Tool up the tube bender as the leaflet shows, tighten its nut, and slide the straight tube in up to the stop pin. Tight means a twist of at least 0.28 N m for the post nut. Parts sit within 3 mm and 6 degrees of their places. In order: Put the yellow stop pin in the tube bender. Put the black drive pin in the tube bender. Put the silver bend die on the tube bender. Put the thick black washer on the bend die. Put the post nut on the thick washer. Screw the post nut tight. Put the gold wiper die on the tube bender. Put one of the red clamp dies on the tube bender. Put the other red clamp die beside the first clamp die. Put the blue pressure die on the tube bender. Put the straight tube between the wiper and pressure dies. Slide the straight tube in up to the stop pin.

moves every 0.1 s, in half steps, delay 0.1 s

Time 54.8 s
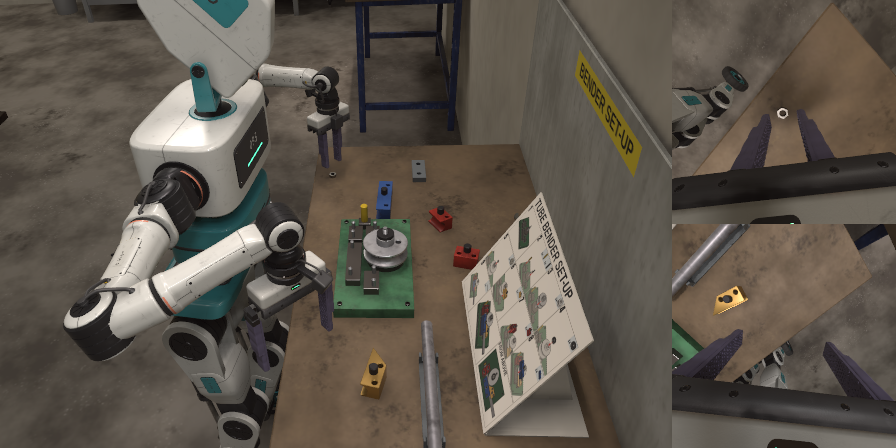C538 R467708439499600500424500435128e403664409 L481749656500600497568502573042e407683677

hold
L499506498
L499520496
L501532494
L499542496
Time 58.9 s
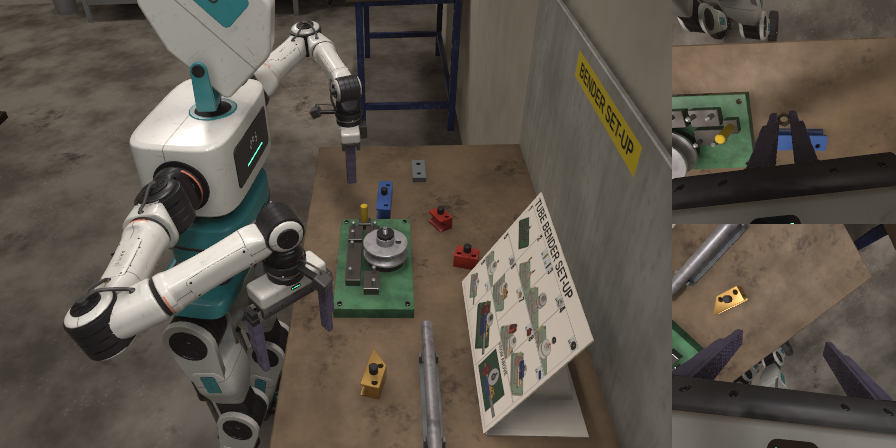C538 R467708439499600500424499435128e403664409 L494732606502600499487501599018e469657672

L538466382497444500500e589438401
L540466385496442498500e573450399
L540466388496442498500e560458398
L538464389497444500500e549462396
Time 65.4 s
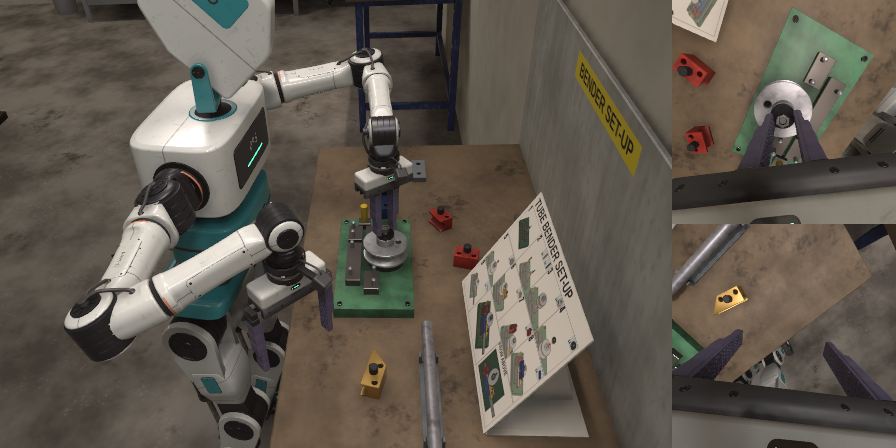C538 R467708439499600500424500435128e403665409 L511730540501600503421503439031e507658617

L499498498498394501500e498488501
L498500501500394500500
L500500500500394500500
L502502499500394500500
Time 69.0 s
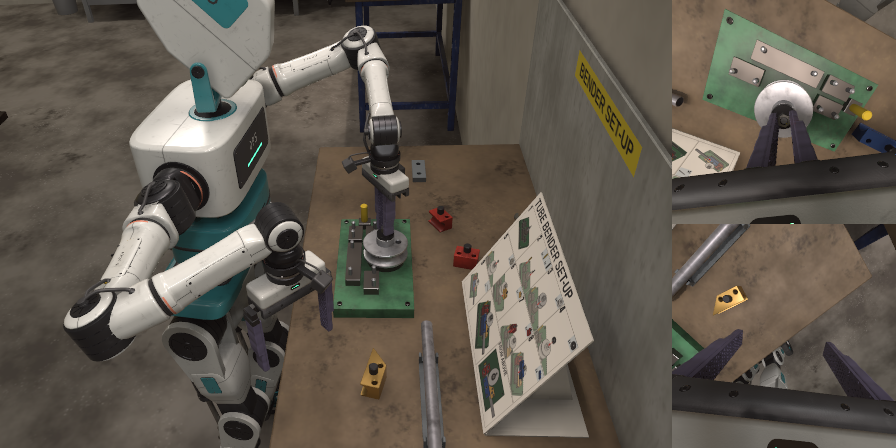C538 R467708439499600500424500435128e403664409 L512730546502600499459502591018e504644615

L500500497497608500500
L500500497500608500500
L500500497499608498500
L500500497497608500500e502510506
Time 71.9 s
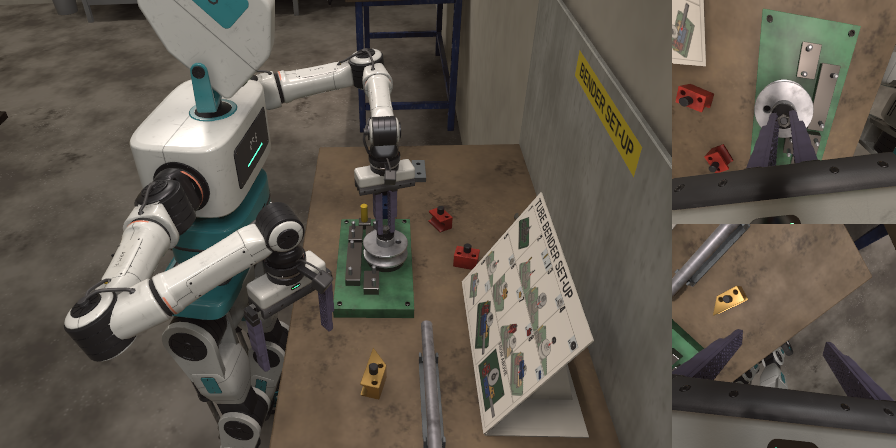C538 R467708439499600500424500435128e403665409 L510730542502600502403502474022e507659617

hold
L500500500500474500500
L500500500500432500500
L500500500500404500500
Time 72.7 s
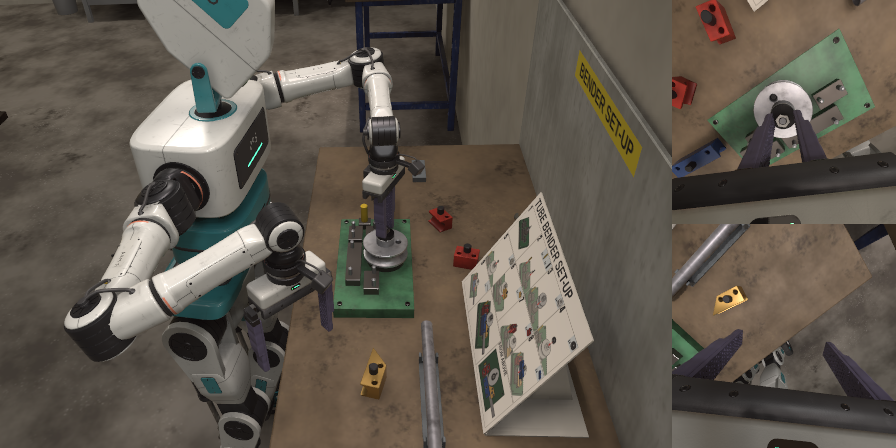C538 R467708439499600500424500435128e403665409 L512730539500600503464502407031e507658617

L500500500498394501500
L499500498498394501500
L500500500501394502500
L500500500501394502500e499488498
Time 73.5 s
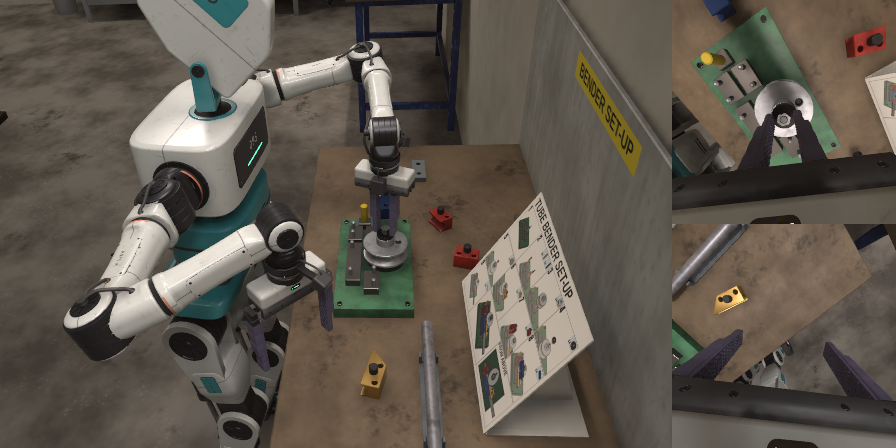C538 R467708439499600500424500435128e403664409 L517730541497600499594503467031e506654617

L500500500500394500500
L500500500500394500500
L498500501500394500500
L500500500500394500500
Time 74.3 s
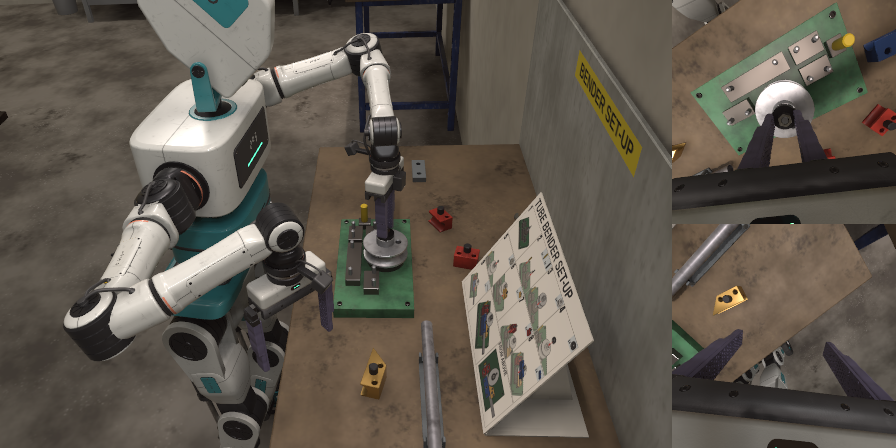C538 R467708439499600500424500435128e403664409 L515730546500600497528503596031e505649616

L500500500500394500500
L500500500500394500500e495480494
L499500498500396500500
L500500497500420500500
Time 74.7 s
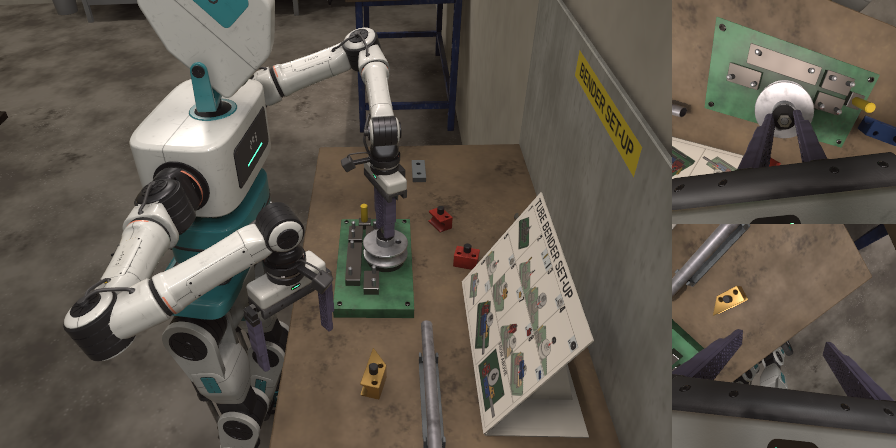C538 R467708439499600500424500435128e403664409 L512730545503600498450503587031e504645616

L500500500500460500500
hold
L500500500
L500500500500502500469
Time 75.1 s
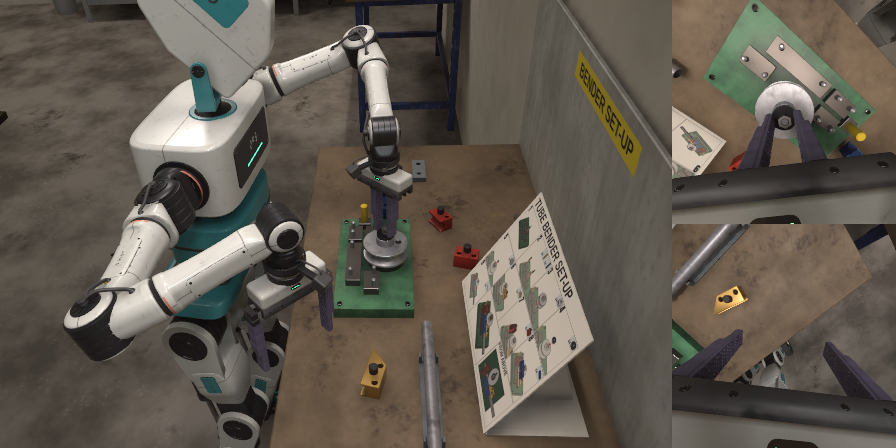C538 R467708439499600500424500435128e403664409 L511730545503600499429503570031e504643615

L500500500
hold
hold
hold
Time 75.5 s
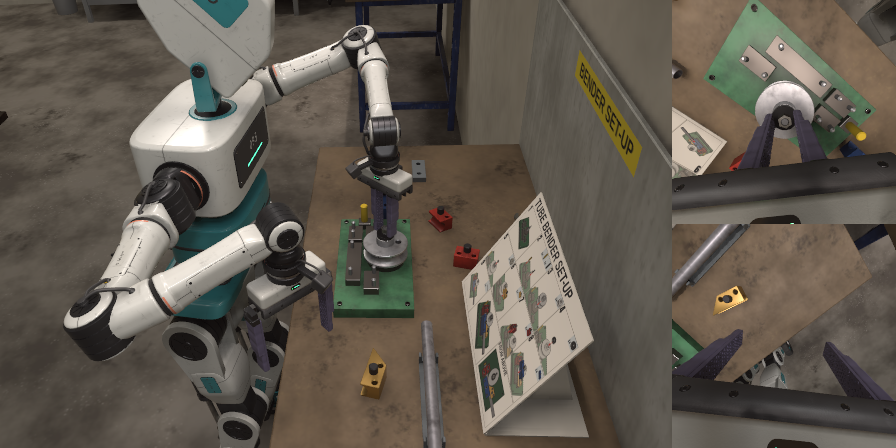C538 R467708439499600500424500435128e403664409 L511730545503600499429503571023e504643615

hold
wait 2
L502500499500524500500
L502500499500566500500
L502500499500596500500
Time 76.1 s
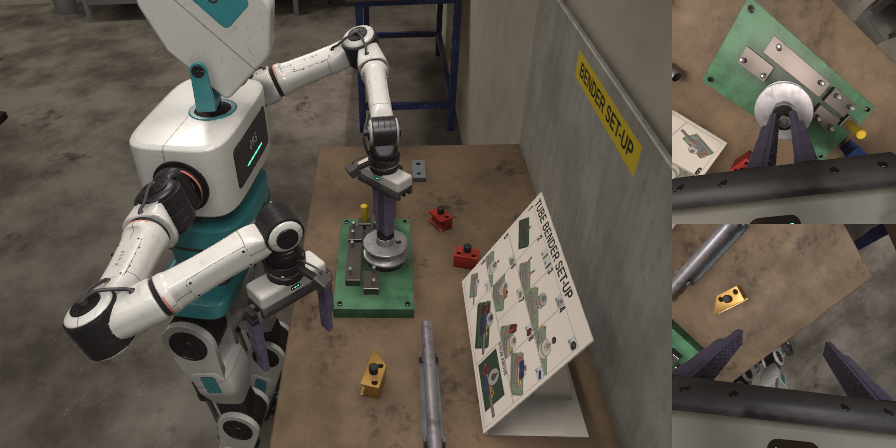C538 R467708439499600500424500435128e403664409 L511730545503600499434502575018e504644615

L502500499500606500500
L503500498499606498500
L503500498499606498500e502512503
L502500496499608498500
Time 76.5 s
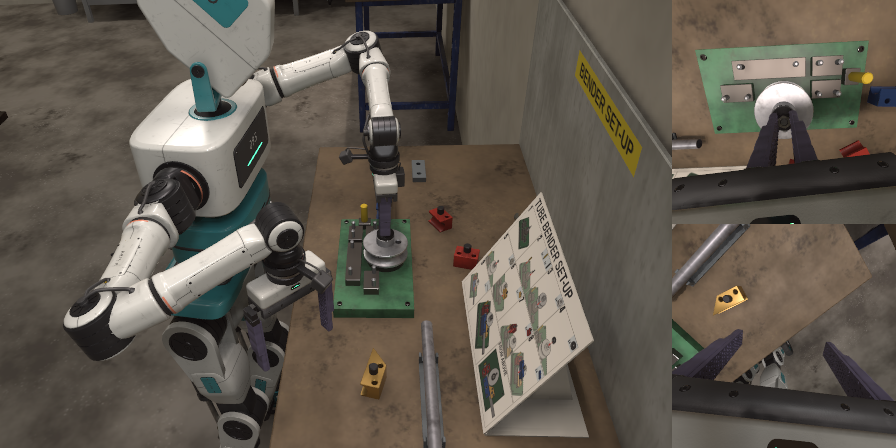C538 R467708439499600500424500435128e403664409 L513730546501600498504502600018e505648616

L502500496499608498500
L504500495500608500500
L504500495498608501500e503512500
L503502493497606500500
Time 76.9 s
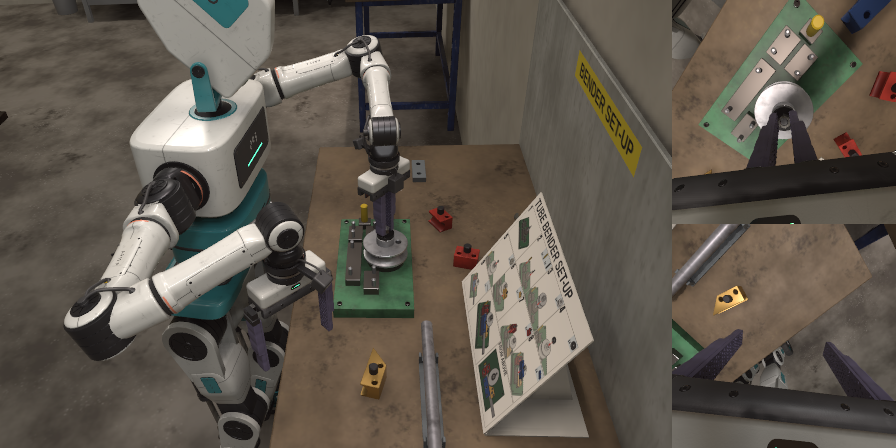C538 R467708440499600500424500435128e403664409 L516730546499600498575502566018e506651616

L501502494497606500500
L501502494497608500500
L500502493497608500500
L500500493498608501500e501508502
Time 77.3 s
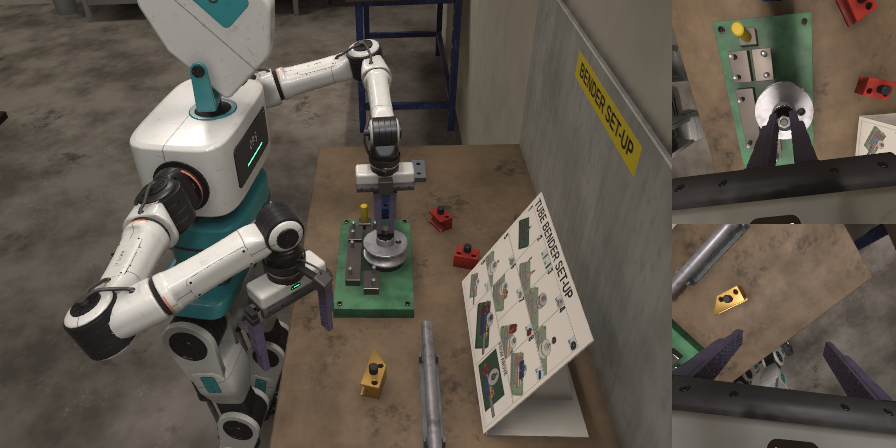C538 R467708439499600500424500435128e403664409 L517730543498600499600502492018e506653617

L500500493498608501500
L497500492498608501500
L498500494498608501500
L497500495498608501500e501508502
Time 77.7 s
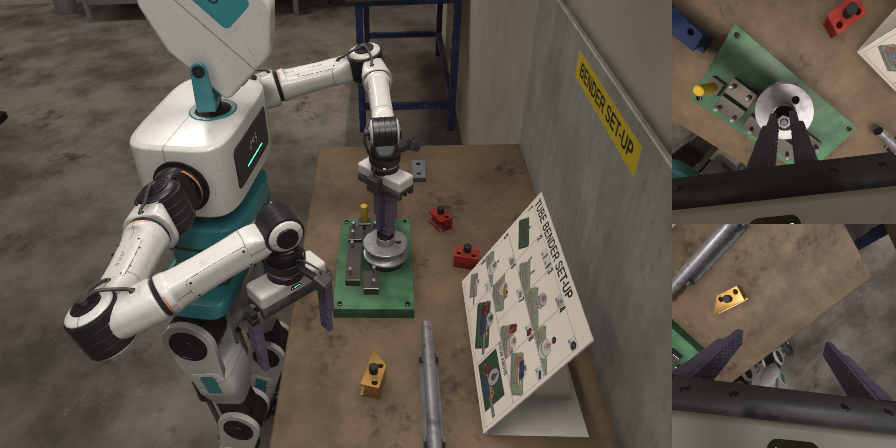C538 R467708439499600500424500435128e403664409 L516730540498600502563503423018e506655617

L497500495498608501500
L497500495498608501500
L497500495498606501500
L497500495498606501500e500502497
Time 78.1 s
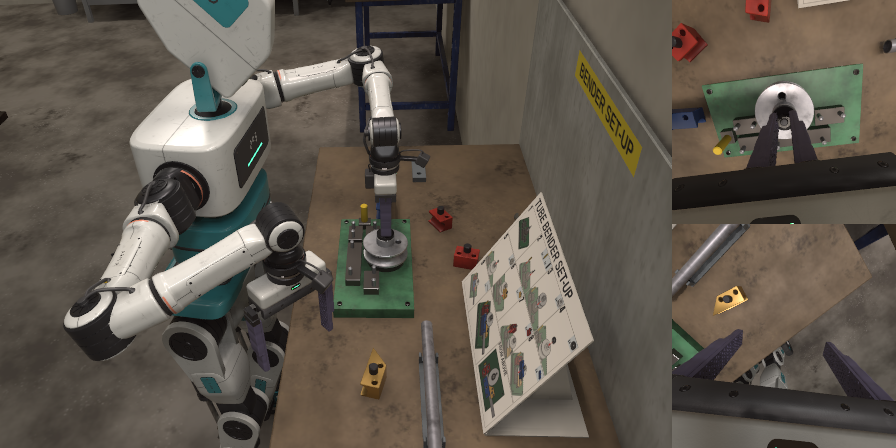C538 R467708439499600500424500435128e403664409 L514730539499600503488503401018e507657617

L495500496500608500500
L495500496500608500500
L496500498500608500500
L496500498500584500500
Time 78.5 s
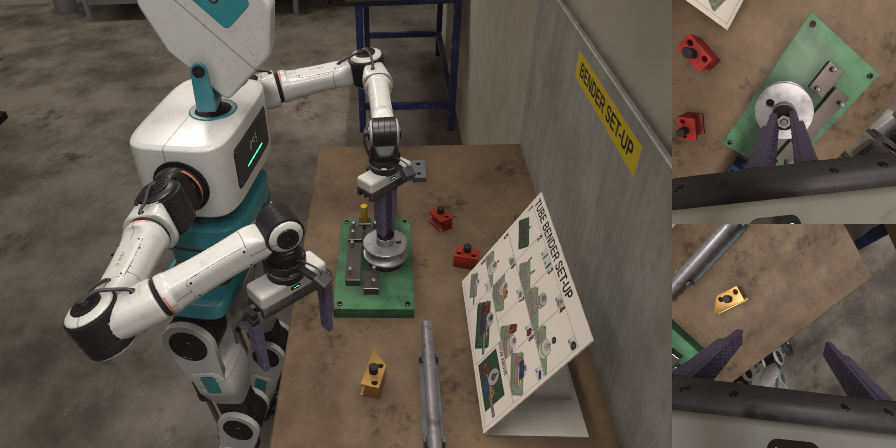C538 R467708439499600500424500435128e403664409 L511730540502600502420503440018e507658617

L497498500501540502500
L499498498500512500500
hold
hold
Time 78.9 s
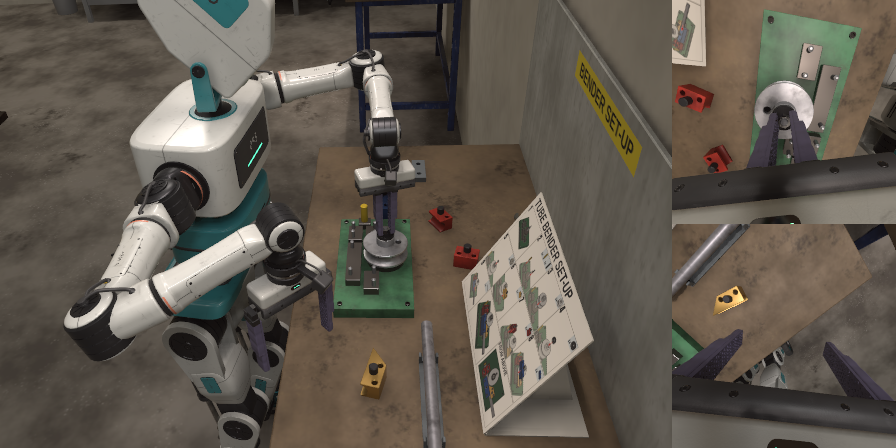C538 R467708439499600500424500435128e403664409 L510730541502600502404503474018e507659617

L499498498500500500514
L499498498500500500513
hold
hold
hold
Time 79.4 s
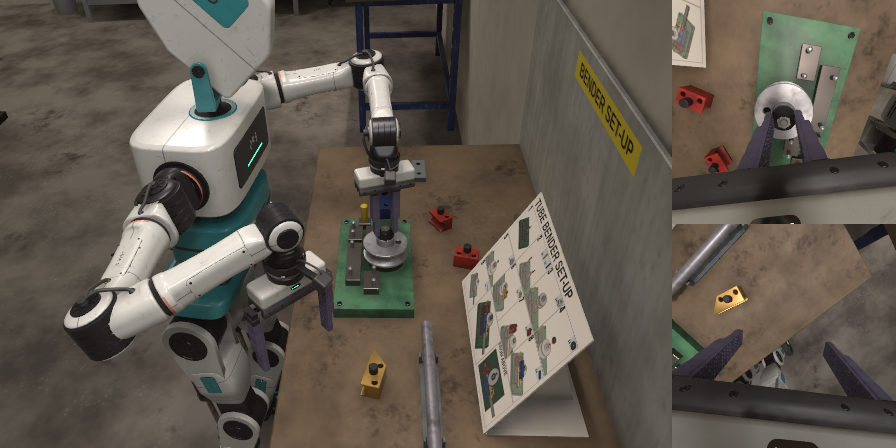C538 R467708439499600500424500435128e403664409 L510730541502600502404503474031e507659617

hold
L500502500500476500500
L498502501500434500500
L500502500500404500500
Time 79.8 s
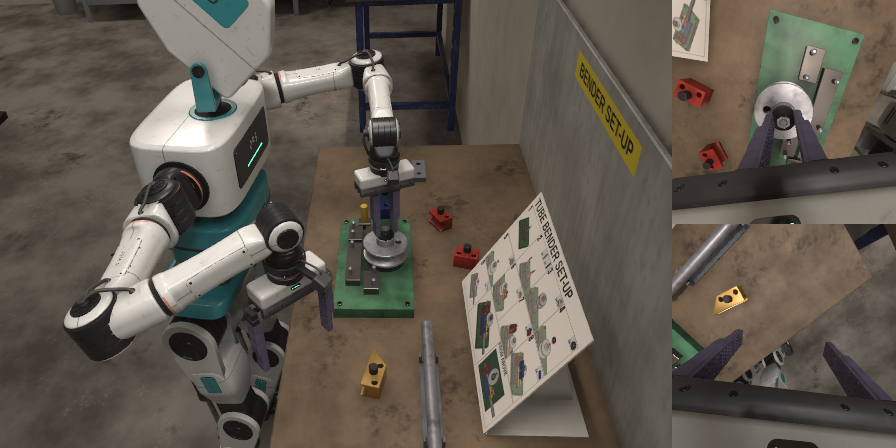C538 R467708439499600500424500435128e403664409 L510730541502600502408503460031e507659617

L502502499498394501500e499490498
L502500499498394501500
L501498502501394502500
L501500502501394502500
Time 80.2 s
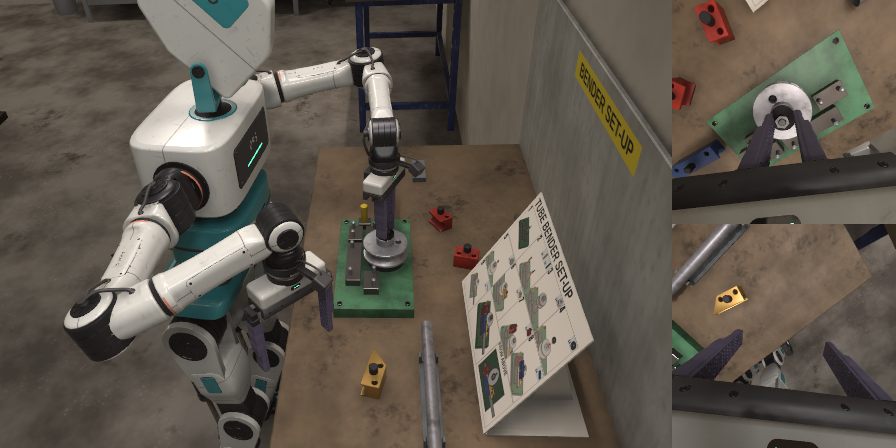C538 R467708439499600500424500435128e403664409 L513730539500600502464502407031e507657617

L500500500500394500500
L498498501500394500500e498488501
L498498501500394500500
L500500500500394500500
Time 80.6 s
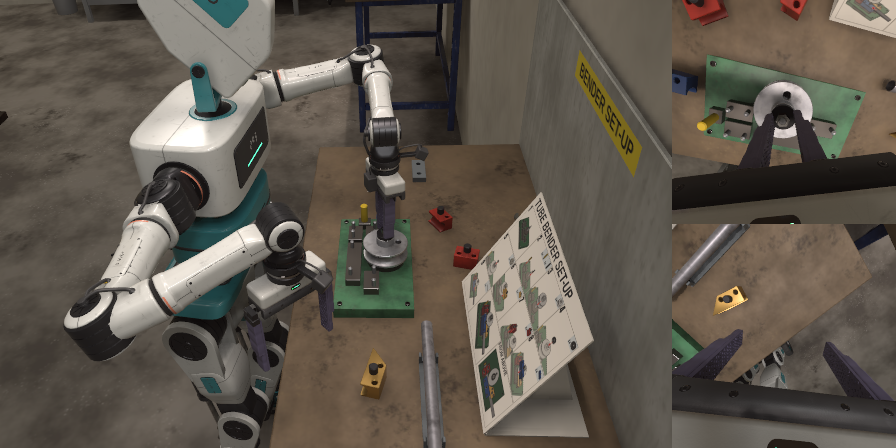C538 R467708439499600500424500435128e403664409 L515730539498600502542502409031e507656617

L500500500500396500500
L500500500498394501500e497486502
L500500500498394501500
L500500500500394500500
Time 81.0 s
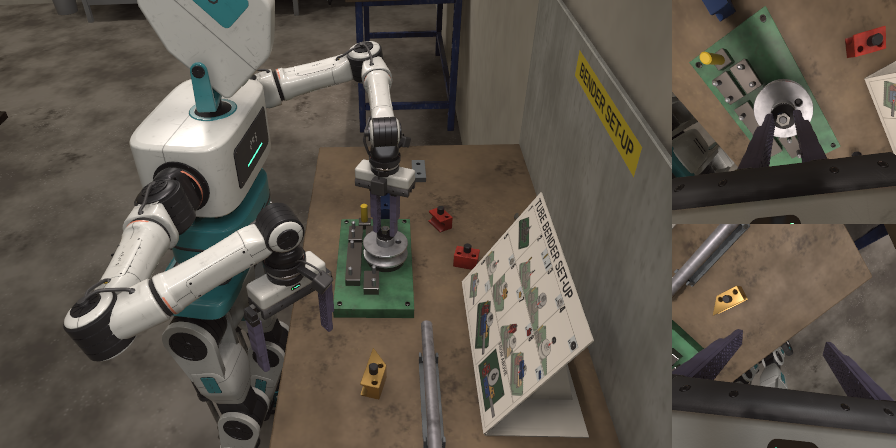C538 R467708439499600500424500435128e403664409 L517730541497600499595503468031e506654617

L500500500500394500500
L500500500500394500500
L501500502500394500500
L500500500500394500500e498486497
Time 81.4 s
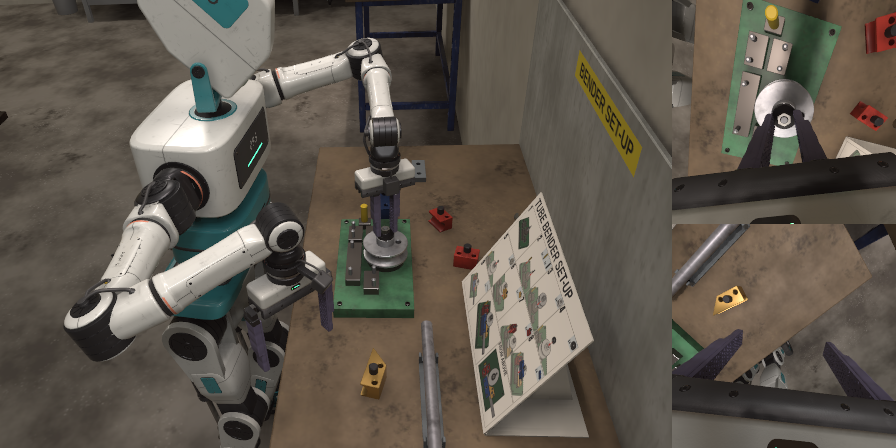C538 R467708439499600500424500435128e403664409 L517730544498600497589503546031e506652617

L498500501500394500500
L498498501500396500500
L500498500500396500500
L500500500500394500500e497484495
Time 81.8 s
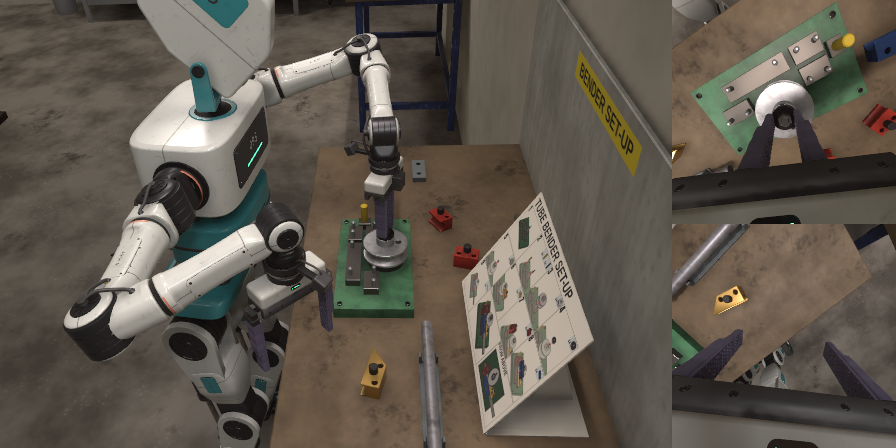C538 R467708439499600500424500435128e403664409 L514730546501600497529503596031e505649616

L500500500500394500500
L502500499500394500500
L503500500500394500500e495482494
L500500500500418500500
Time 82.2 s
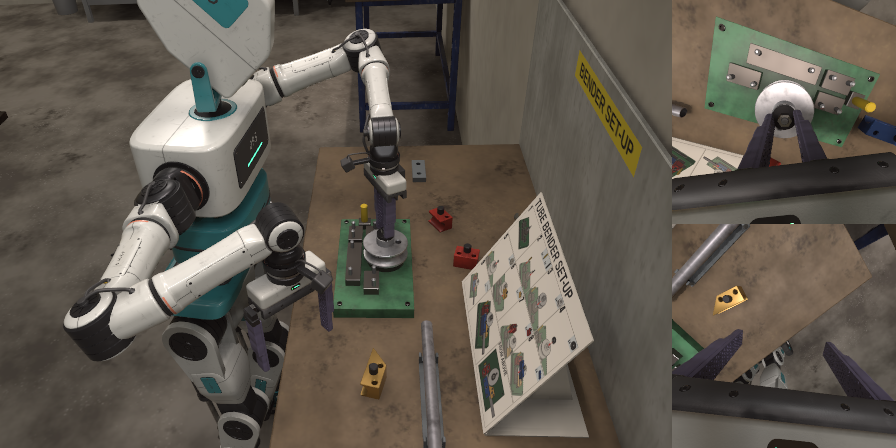C538 R467708439499600500424500435128e403664409 L512730545503600498451503587031e505646616

L498500501500462500500
L500500500
hold
L500500500501500502469
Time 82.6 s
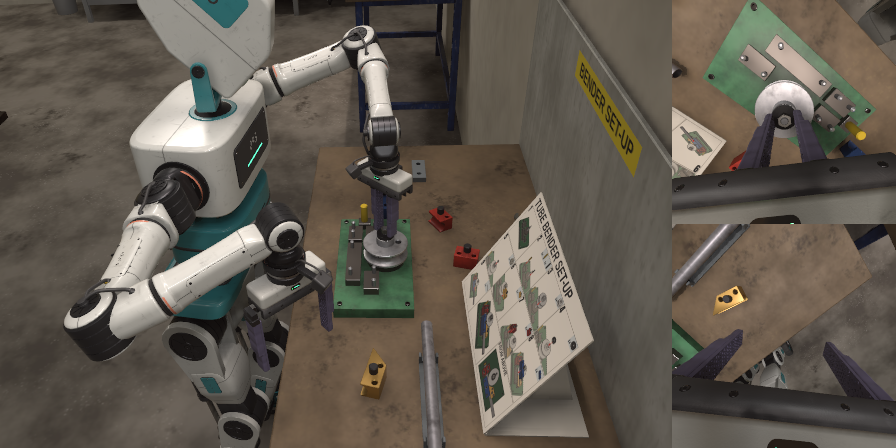C538 R467708439499600500424500435128e403664409 L511730545503600499429503571031e504644615

hold
hold
hold
hold
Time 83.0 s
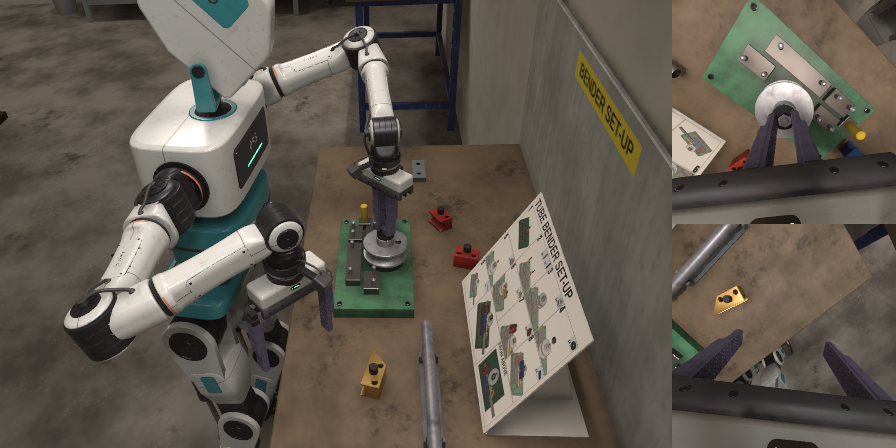C538 R467708439499600500424500435128e403664409 L511730545502600500429502570019e504644615

hold
L500500497497524500500
L500500497497566500500
L500500497499596498500
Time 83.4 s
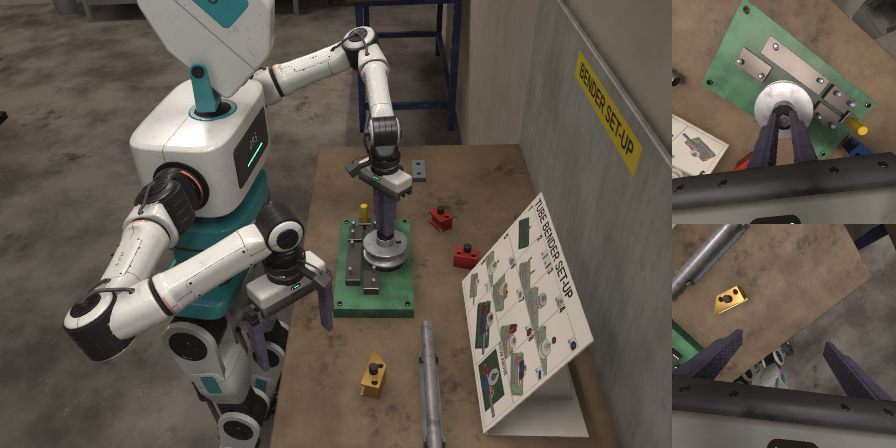C538 R467708439499600500424500435128e403664409 L511730545502600499440502580018e504644615

L500502497499606498500
L500502497499606498500
L500502497500606500500e503510500
L499502496498608501500
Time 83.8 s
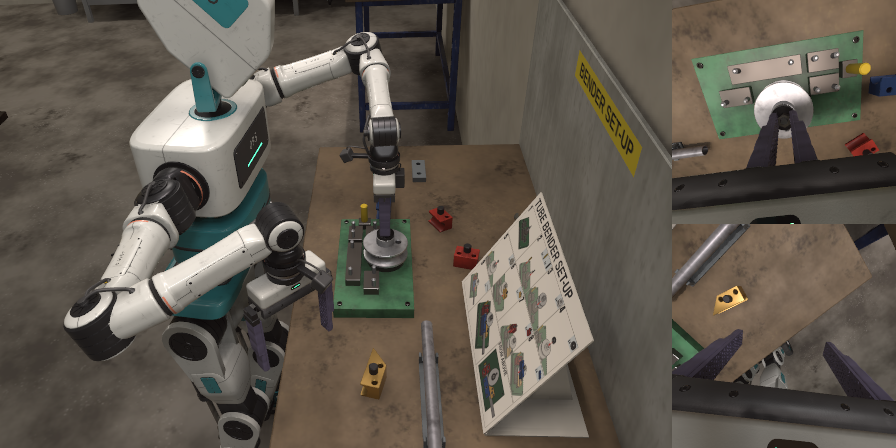C538 R467708439499600500424500435128e403664409 L514730546501600498514502599018e505648616

L501502494498608501500
L499502496498606501500
L499500496497606500500
L499500496497608500500e501508502
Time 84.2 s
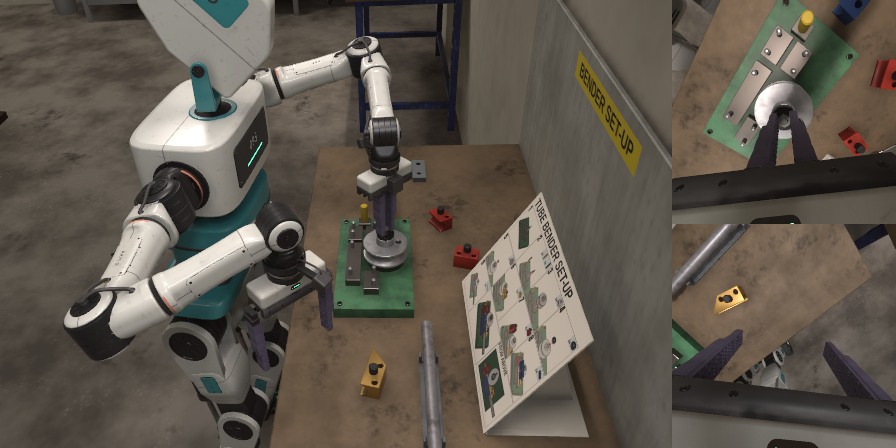C538 R467708439499600500424500435128e403664409 L516730545499600498581502558018e506651616

L498500494498608501500
L498500494498606501500
L498500494498606501500
L498498494498608501500
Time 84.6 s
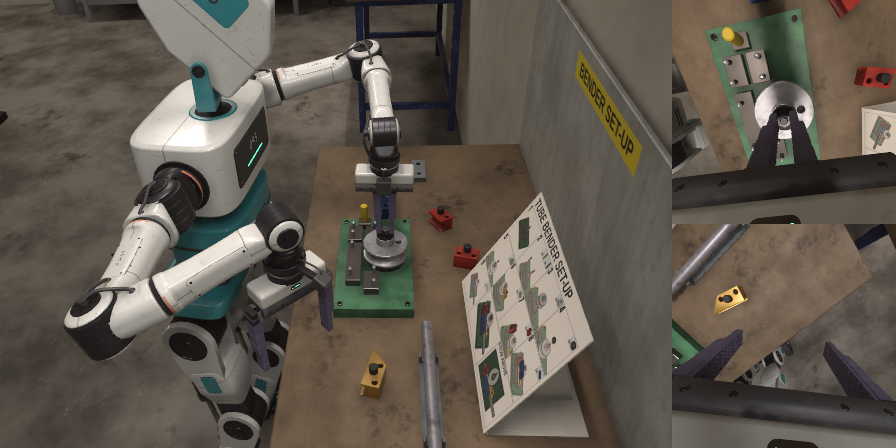C538 R467708440499600500424500435128e403664409 L517730542498600500598502482018e506653617

L498498494498608501500
L498498494498606501500e501506502
L498500494498606501500
L497500495498608501500
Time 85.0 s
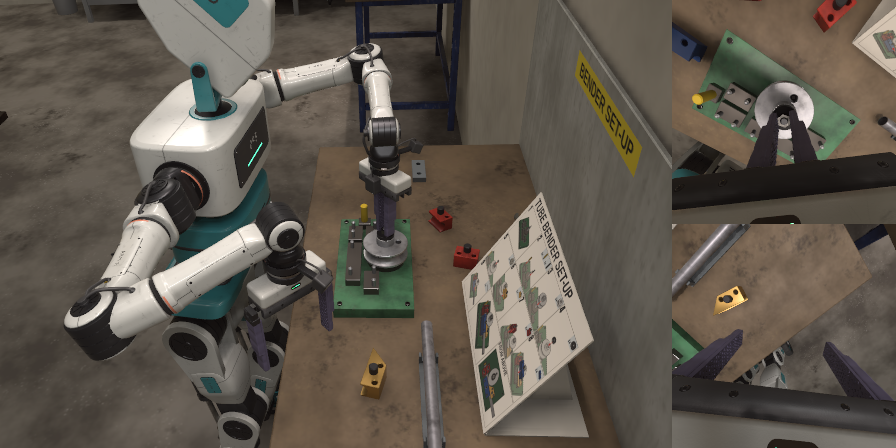C538 R467708439499600500424500435128e403664409 L516730540498600501555502416018e507655617

L498500497498608501500
L498500497498606501500
L498500494500606500500e500502497
L498500494500608500500
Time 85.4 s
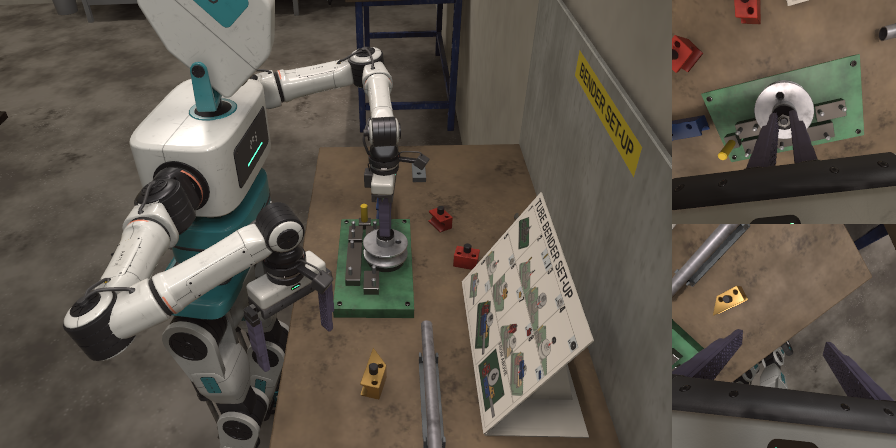C538 R467708439499600500424500435128e403664409 L513730539500600503478502403018e507658618

L497500495500608500500
L498500497500606500500
L498500497500606500500
L498502497500582500500
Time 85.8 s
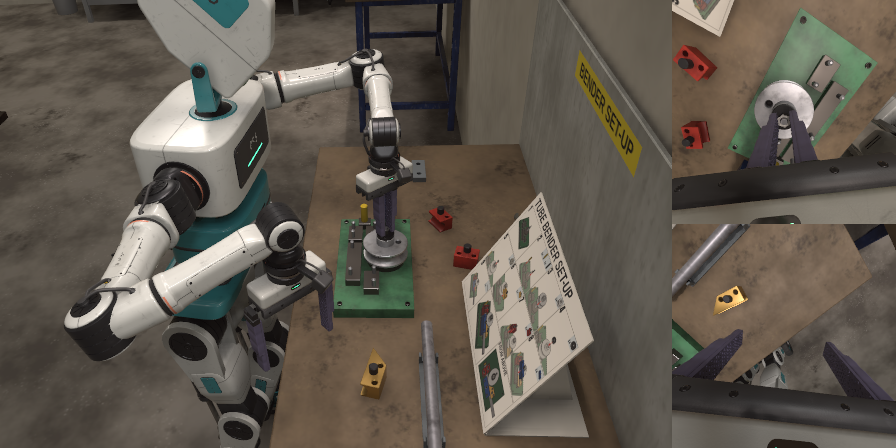C538 R467708439499600500424500435128e403664409 L511730541502600502414503449018e507659618

L498502497500540500500
hold
hold
L498502497500500500515
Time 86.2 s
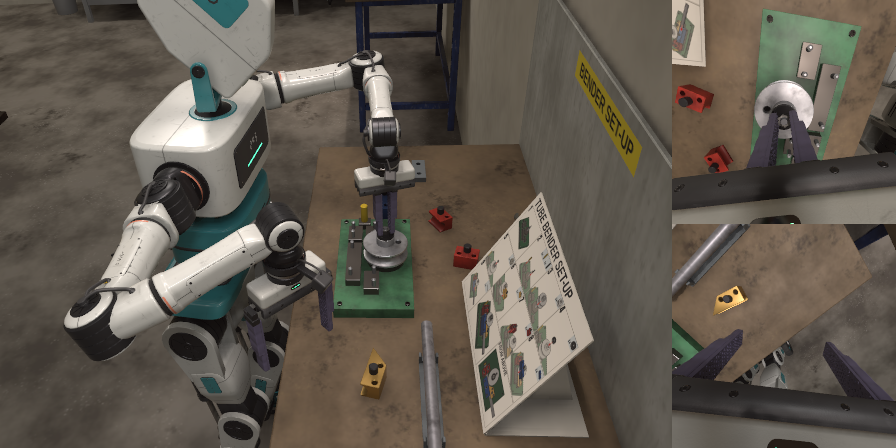C538 R467708439499600500424500435128e403664409 L510730542502600502403503474018e507660618

L498502497500500500513
hold
hold
L500500500500494500500
L501498502500456500500
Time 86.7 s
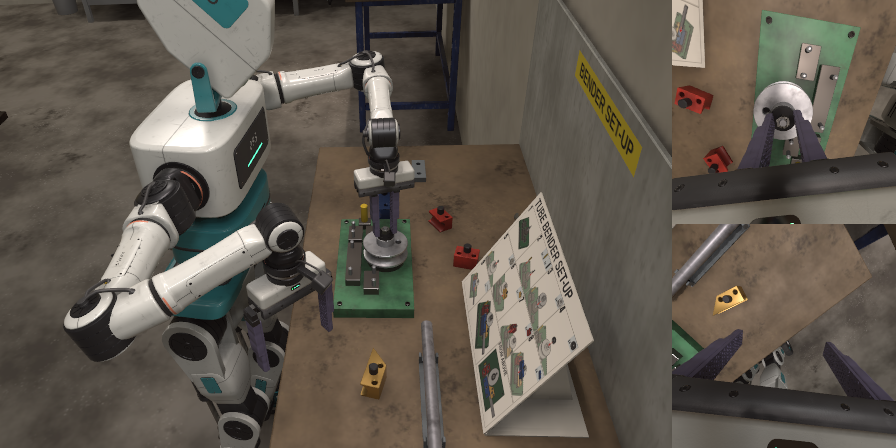C538 R467708439499600500424500435128e403664409 L510731541502600502403503474031e507660617

L501498502500414500500e498486501
L500500500498398501500
L500500500498396501500
L501500502501394502500
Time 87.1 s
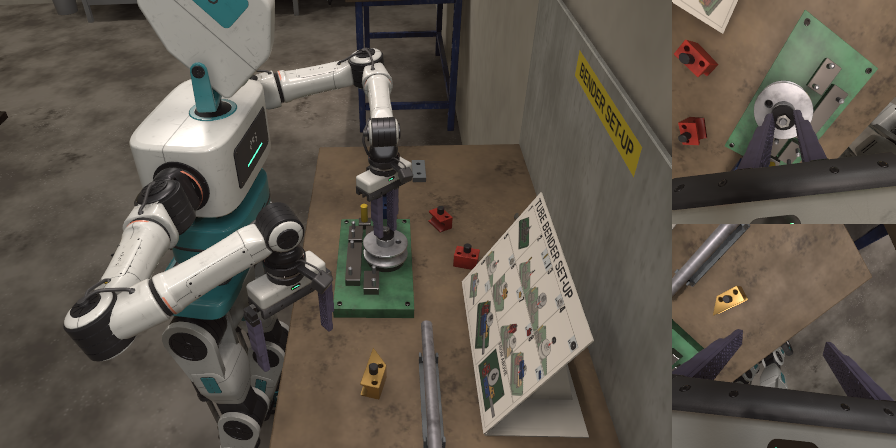C538 R467708439499600500424500435128e403664409 L511730540501600502429502429031e507658617

L500500500501392502500
L499500498500394500500
L500500500500394500500e498488501
L500500500500394500500
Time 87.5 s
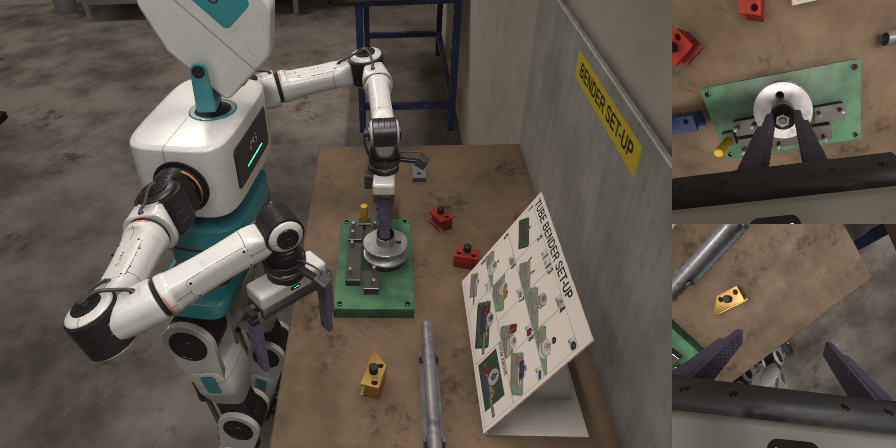C538 R467708439499600500424500435128e403664409 L514731539498600502503502400031e507657617

L500498500500394500500
L500500500500394500500
L500500500498394501500e497486500
L500500500498396501500
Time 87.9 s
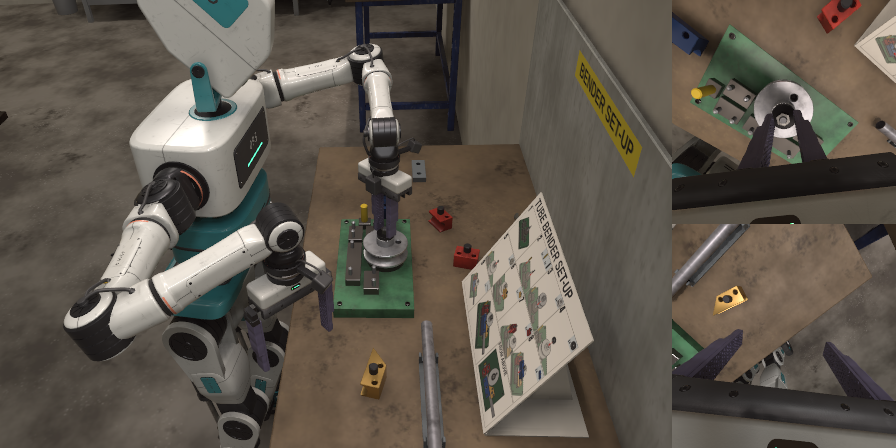C538 R467708439499600500424500435128e403664409 L516730540497600501574503433031e507655617

L500500500500396500500
L501500502500394500500
L501500502500394500500
L500500500500394500500
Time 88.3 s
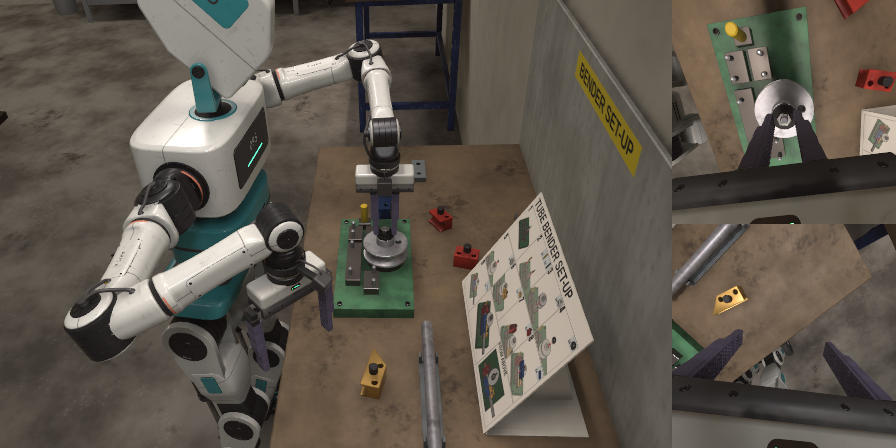C538 R467708439499600500424500435128e403664409 L517731543497600498600503506031e506653617

L499500498500394500500
L499500498500394500500e498484497
L500500500500394500500
L502500499500394500500
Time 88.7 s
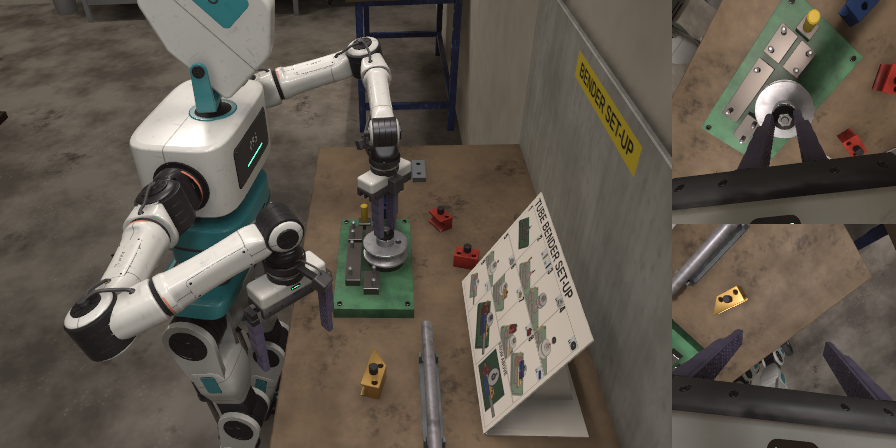C538 R467708439499600500424500435128e403664409 L516731545499600497564503577031e506650616

L500500500500394500500
L500500500500394500500
L500500500500394500500e495482496
L500498500500394500500
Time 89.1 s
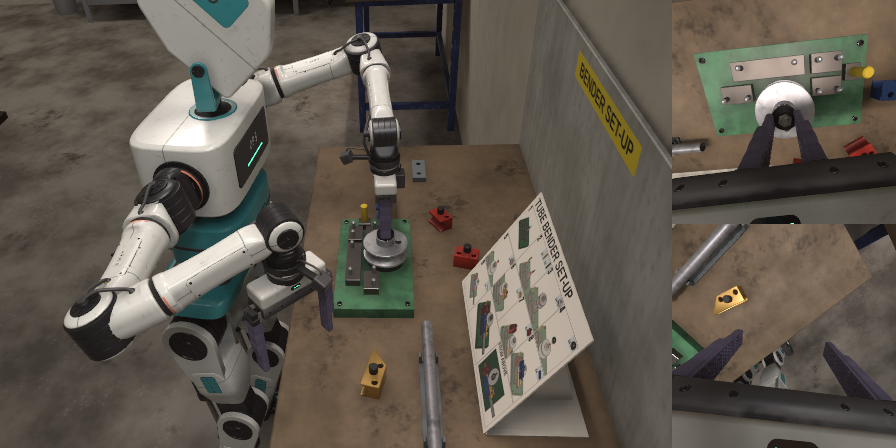C538 R467708439499600500424500435128e403664409 L513731546502600497489503599031e505648616

L500498500500402500500
L499500498500440500500
L500500500501480502500
hold
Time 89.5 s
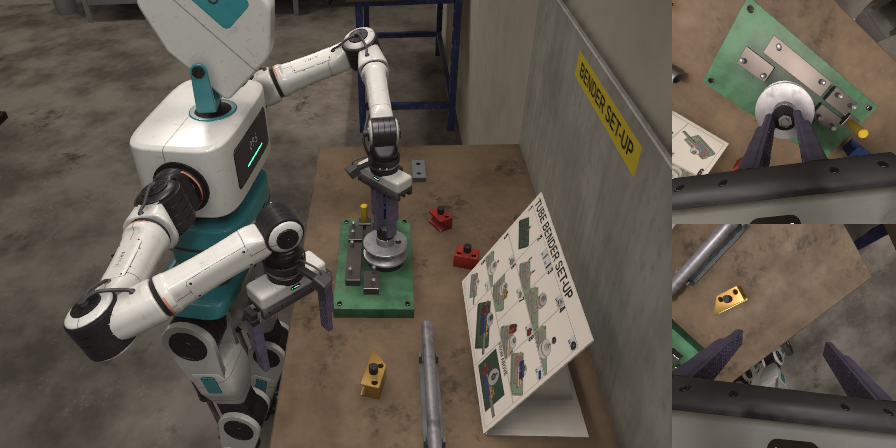C538 R467708439499600500424500435128e403664409 L511730545503600499430503572031e504645615

L500500500500500500469
hold
hold
hold
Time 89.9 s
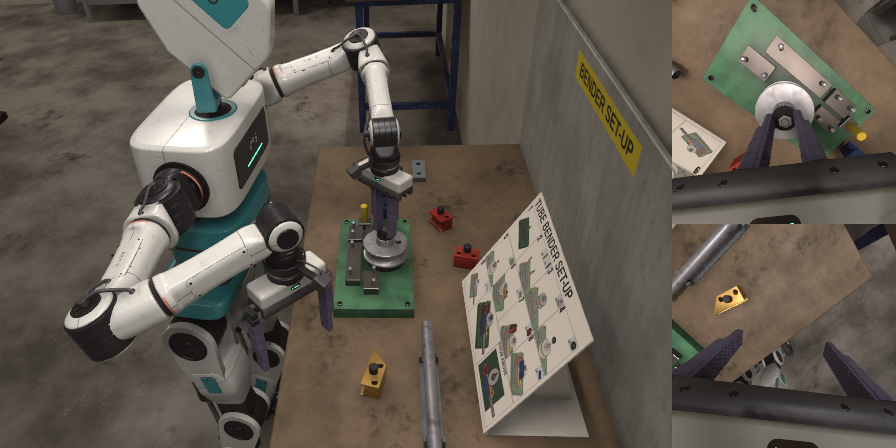C538 R467708439499600500424500435128e403664409 L511730545503600499429502571031e504645615

hold
hold
L502500499499508498500
L502500499499544498500
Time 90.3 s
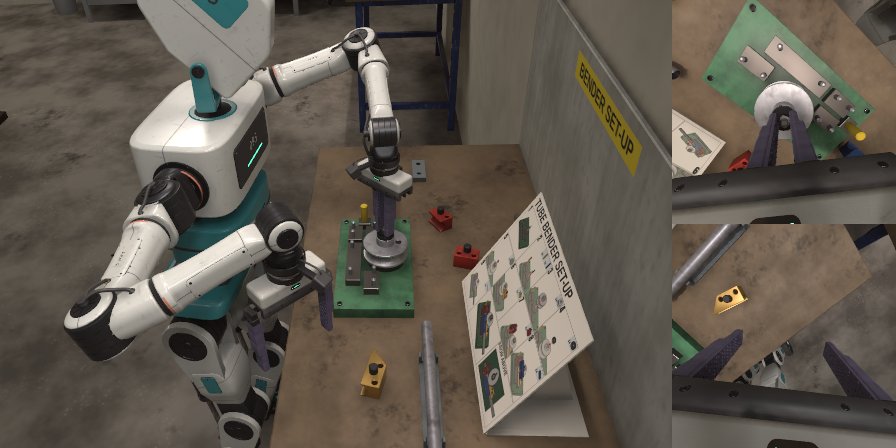C538 R467708439499600500424500435128e403664409 L511730545503600500429502571018e504645615

L502500499500584500500
L503500498500602500500
L503500498500604500500e502508503
L503500498497604500500
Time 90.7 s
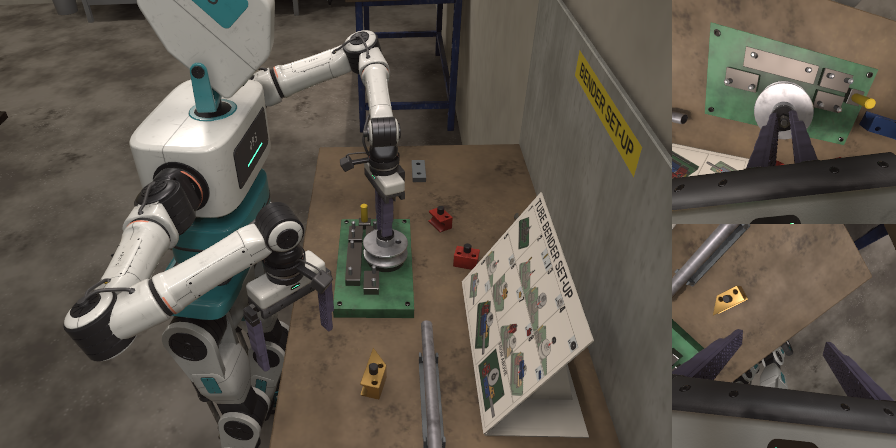C538 R467708439499600500424500435128e403664409 L512730546502600498475502597018e505647616

L503500498497606500500
L503500498499606498500
L504500495499606498500
L504500495497606500500
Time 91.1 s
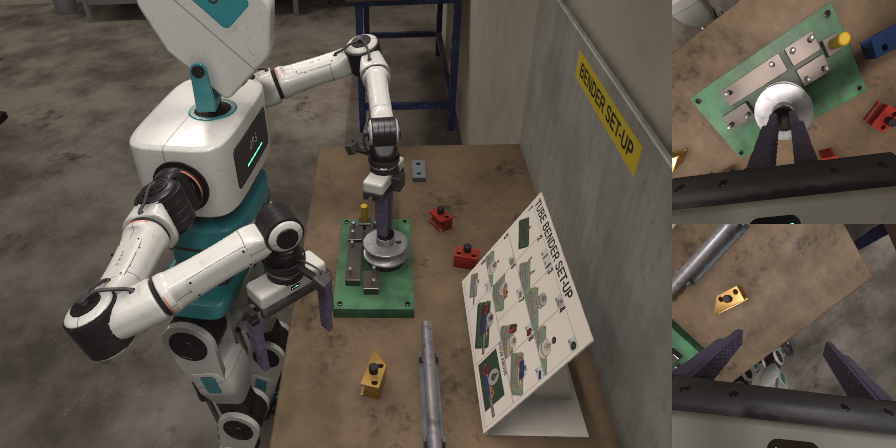C538 R467708439499600500424500435128e403664409 L515730546500600497551502586018e506650616

L503500493497606500500
L503500493497606500500e502506499
L503500493498606501500
L503500493498606501500
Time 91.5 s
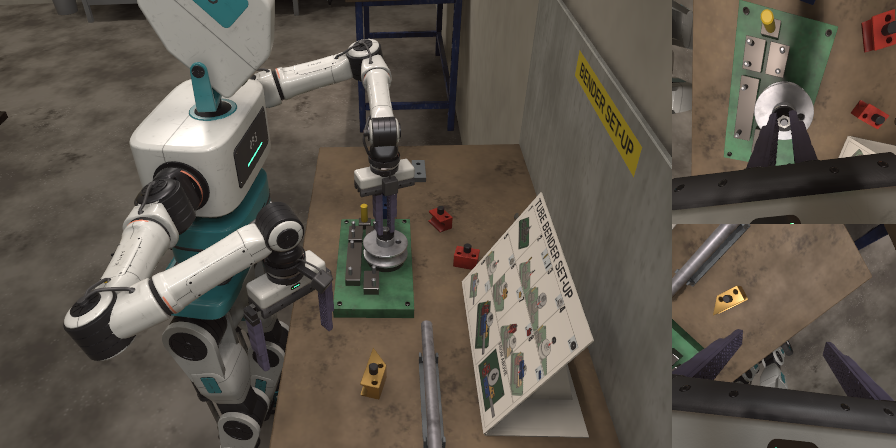C538 R467708440499600500424500435128e403664409 L517731544498600498597502523018e506652617

L503500493497606500500
L501500494497604500500
L501500494497604500500
L501500494498606501500
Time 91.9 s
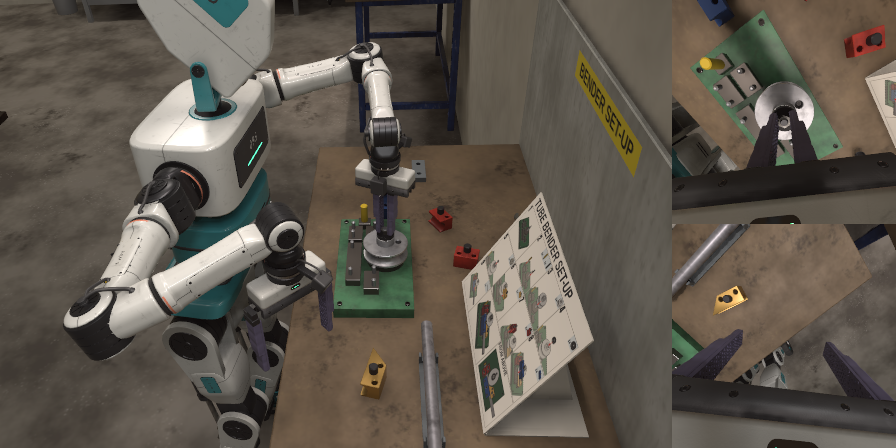C538 R467708439499600500424500435128e403664409 L517731541497600501585503447018e506655617

L500500493498604501500e500502500
L498502494498590501500
L497502495498576501500
L497502495498560501500
